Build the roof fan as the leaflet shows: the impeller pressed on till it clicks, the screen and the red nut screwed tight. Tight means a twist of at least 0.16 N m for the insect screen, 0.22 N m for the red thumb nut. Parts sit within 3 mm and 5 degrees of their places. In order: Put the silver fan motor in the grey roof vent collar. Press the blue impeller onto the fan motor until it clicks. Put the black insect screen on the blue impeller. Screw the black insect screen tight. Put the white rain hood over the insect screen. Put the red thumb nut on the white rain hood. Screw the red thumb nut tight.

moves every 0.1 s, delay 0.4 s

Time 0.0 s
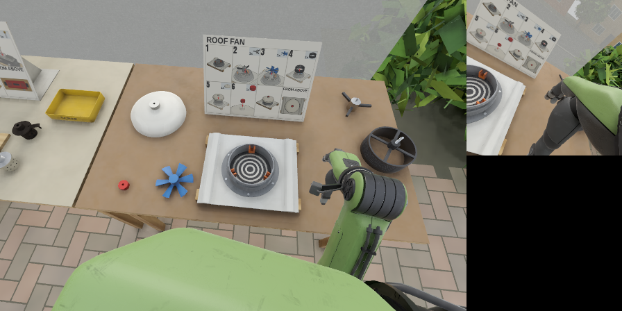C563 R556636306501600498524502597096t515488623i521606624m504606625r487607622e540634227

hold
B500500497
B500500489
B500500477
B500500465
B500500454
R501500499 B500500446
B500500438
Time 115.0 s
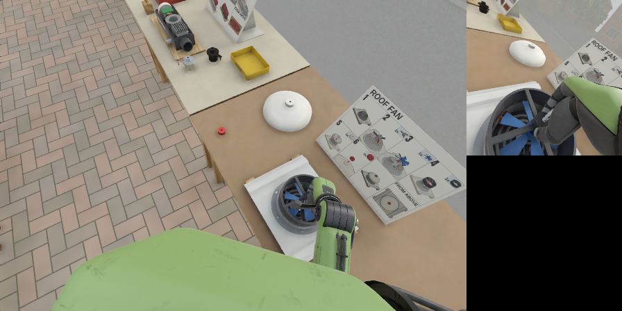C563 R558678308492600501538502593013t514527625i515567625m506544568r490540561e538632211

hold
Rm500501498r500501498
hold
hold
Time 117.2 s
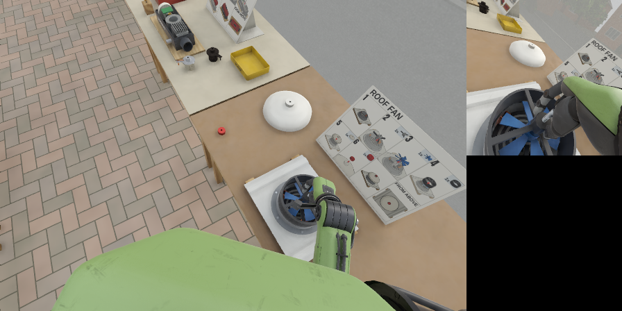C563 R558678308492600501538502593003t498534625i530559625m506544569r490541561e538632211

Rt517515495i492486494
Rt518517495i493486494
Rt518518495i494485495
Rm500500501
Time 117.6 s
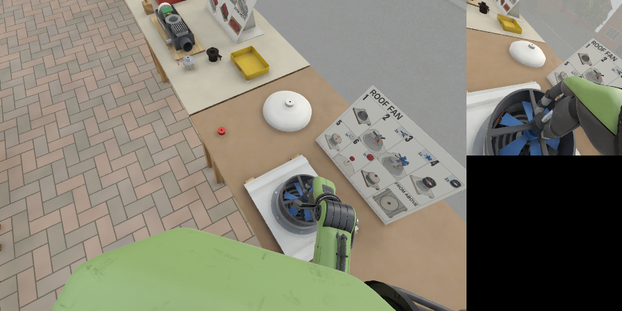C563 R558678308492600501537502593007t501531625i527562625m506544570r490541561e537632211

Rt514499501i496503501
Rt513497500i497506500
Rt512496501i497507500
Rt501498500i502504500
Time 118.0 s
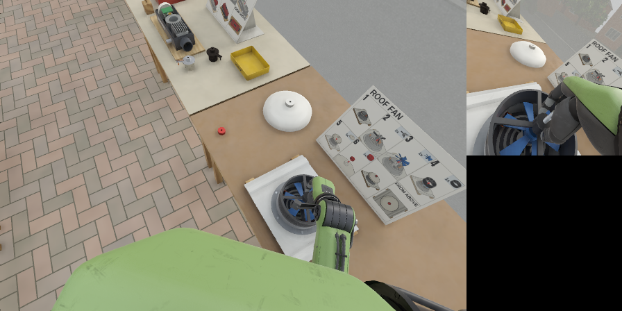C563 R557678308492600502537501593011t503528624i518564625m506544569r490541562e537632211

Rt490500500i509500500
Rt484505500i516495500
Rt484509499i516492499
Rt492510499i509491499
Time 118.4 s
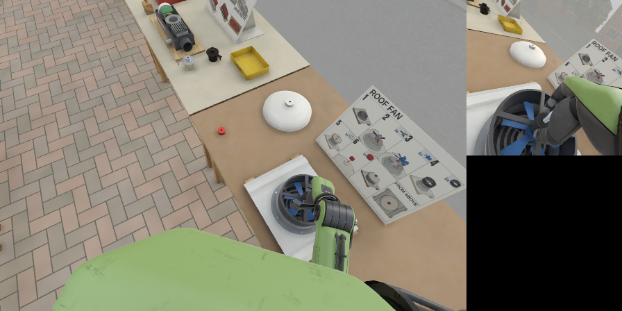C563 R557678308492600502537502593019t515524625i514570626m506545570r490541562e537632212

Rt503513500i499488498
Rt511516499i491484496
R500500500t514518499i490484495
Rt516512499i493488496
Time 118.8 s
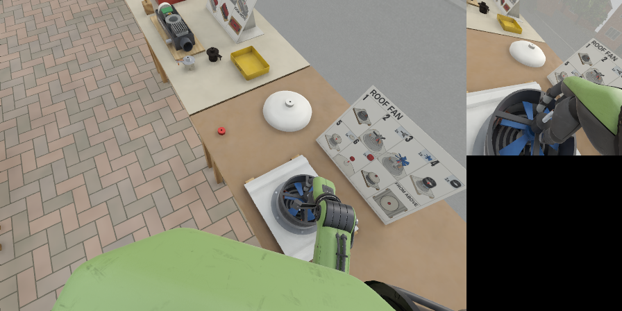C563 R558678308492600501538502593011t498529625i532565625m506544570r490541562e538632211

Ri493488495
Rt517512498i493488495
Rt518513497i492487494
Rt519514496i492487494
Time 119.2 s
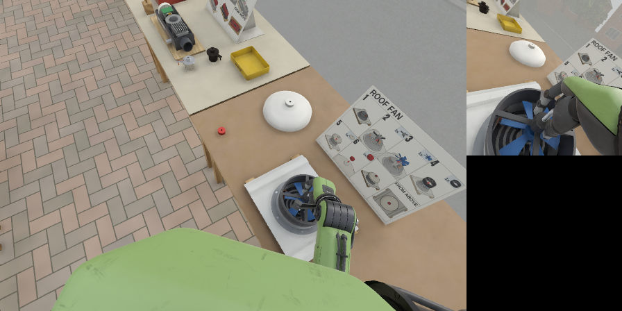C563 R558678308492600501538502593004t499533625i529560625m506544570r490541562e538632211

Rt520515495i492487494
Rt519517495
Rt519518495i495485494
hold
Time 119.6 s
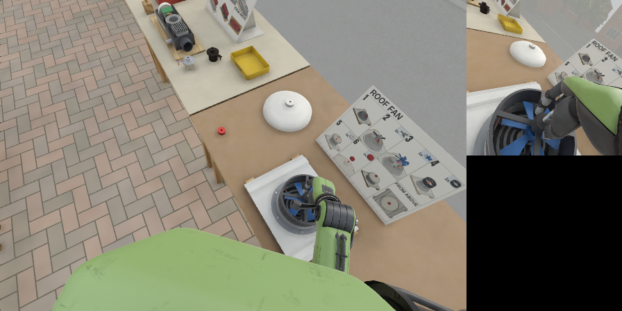C563 R558678308492600501537502593006t500531624i526561625m506544570r490541562e537632211

Rt515513498i498490497
Rt515502500i497500499
Rt516494501i497508500
Rt514495501
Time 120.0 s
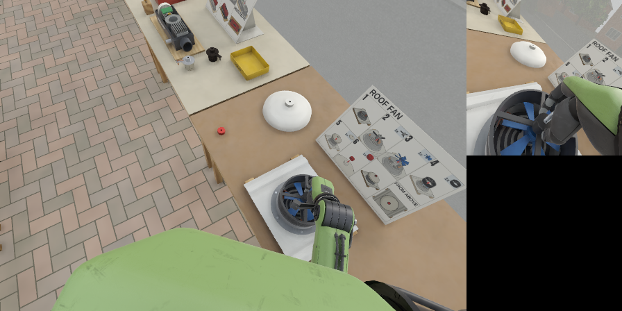C563 R557678308492600502537501593010t501529623i518564625m506544570r490541562e536632211

hold
Rt500499500i500501500
Ri501500500
Rt501500500i500500501
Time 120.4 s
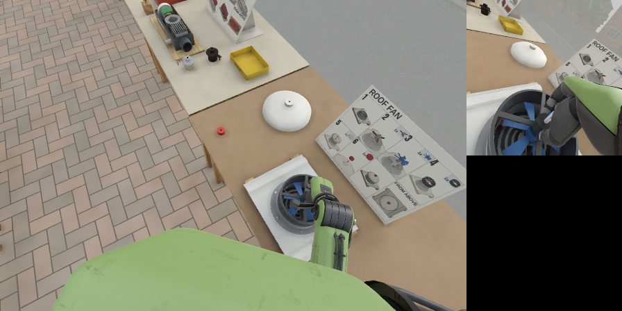C563 R556678308491600502537502593017t513525624i515569625m506545570r490541562e536632212

Rt500499500i500500501m500500502r500500501
Rm500499504r500499504
Ri500499499
Rt499498500i500501499
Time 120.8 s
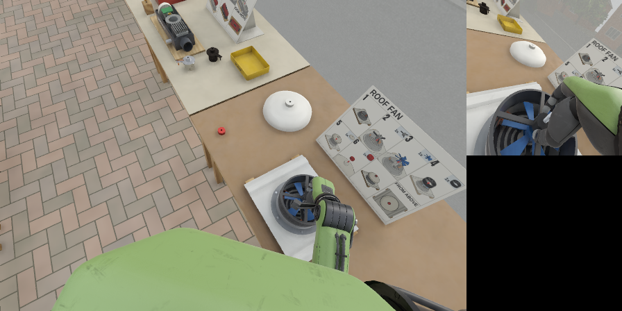C563 R557678308492600501538502593020t516523624i515572626m506545571r490541562e537632211

hold
R500501500
hold
R500501500
hold
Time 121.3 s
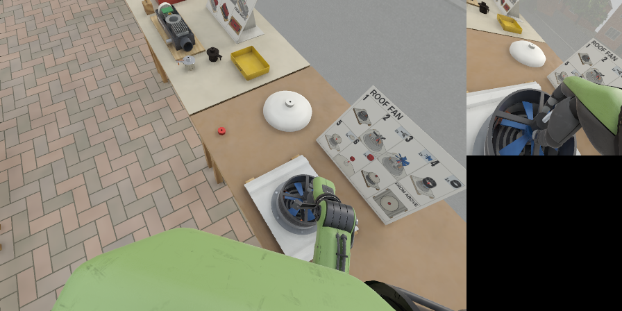C563 R558678308492600501538502593021t515521624i515572625m506544574r490540566e538632211

R500501500
hold
hold
hold
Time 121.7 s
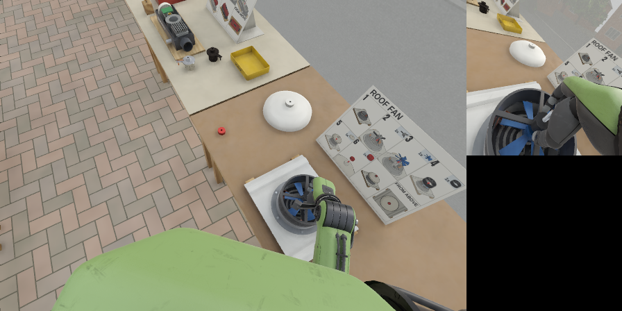C563 R558678308492600501538502593023t515521624i515573625m506544574r490540566e538632211

hold
hold
R499500501
R499501501
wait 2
R500500500
hold
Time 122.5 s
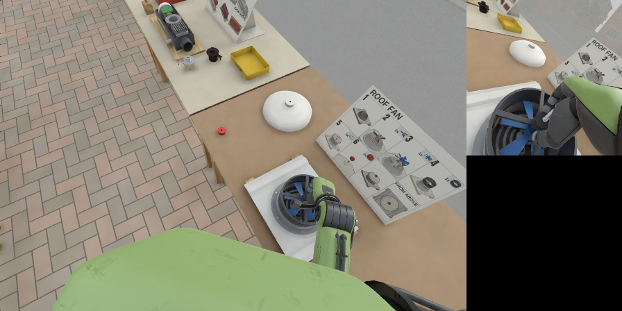C563 R558679308492600501537502593023t515521624i515573625m506544574r490540566e537632212

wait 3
R500499500
R500498499
hold
R500498500
hold
hold
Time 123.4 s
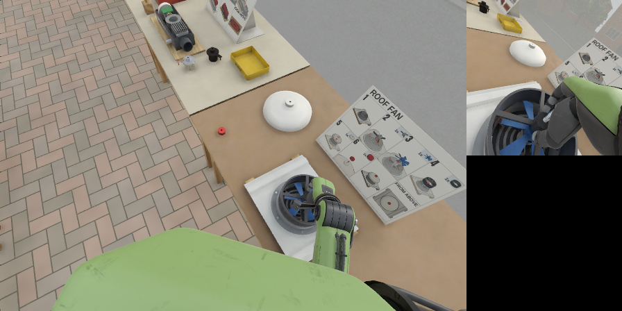C563 R558679308492600501537502593023t515521624i515573625m506544574r490540566e538632211

hold
Rt500505500i500496500
hold
Rt500505500i500496500
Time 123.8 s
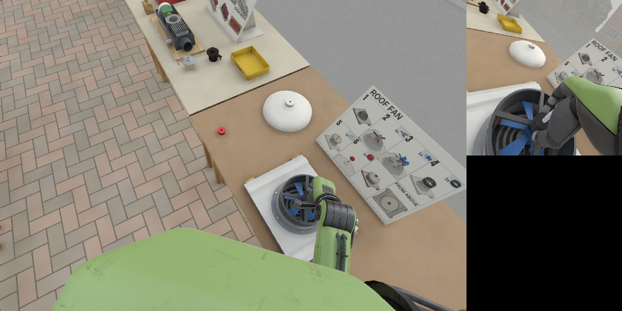C563 R558678308492600501538502593022t515521624i515573625m506544574r490540566e538632211

Rt500501500i500496500
Rt500499500i500496500
Ri500496500
Rt500502500i500499500
Rt501509498i501494498m500500499r500500499
Rt501515496i501488496m500500497r500500497
Rt501518495i502484495
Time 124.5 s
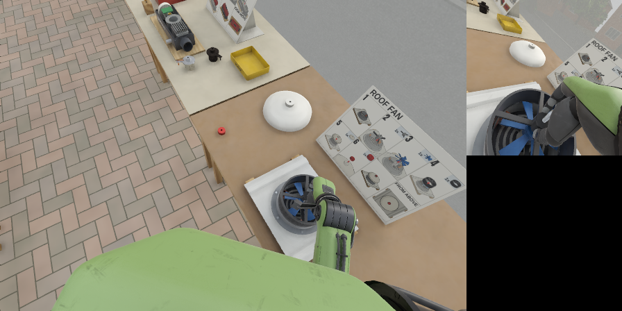C563 R558678308492600501538502593016t515524625i515567625m506544574r490540566e538632211

R500499500i502485496m500500497r500500497
Rm500500497r500500497
Rm500500497
Rm500500497r500500497
hold
Rm500500497r500501497
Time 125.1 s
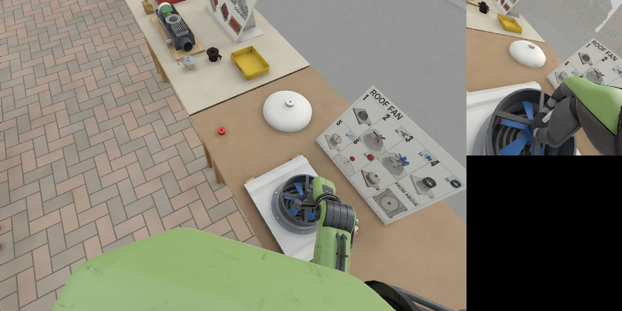C563 R558678308492600501538502593014t515526624i515566625m506544571r490540562e538632211

hold
Rm500500497r500501498
hold
Rm500501498r500501499
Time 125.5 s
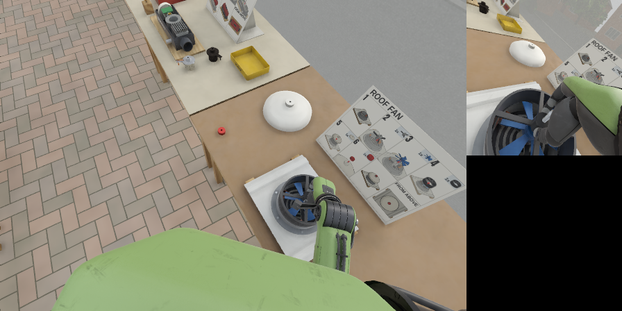C563 R558678308492600501538502593014t515526624i515566625m506544567r490540559e538632211

hold
hold
Rt502525492i503477492r500501500
Rt503528490i504474490m500500499
Rt503530489i505473489r500501499
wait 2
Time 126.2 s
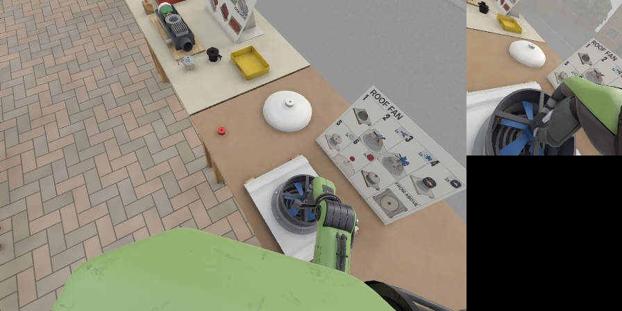C563 R558678308492600501538502593014t515526624i515565625m507545563r490543556e538632211

hold
R499499501500501501500
R499499501501502502500t503530489i493475489
R499499501501502502500
R499499501501502502500t505530489
